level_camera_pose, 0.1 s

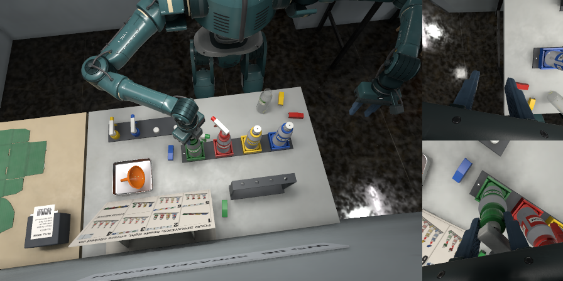R -83 834 316, 0 100 1, 61 0 79, 35. L 498 767 380, -2 99 -14, -99 0 13, 40. Base. Camera 1021, -1 94 34, 100 1 0
R479709329500600501561500579035 L624692345498599486401500513040 B500500500

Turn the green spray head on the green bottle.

R479709329500600500561500579000
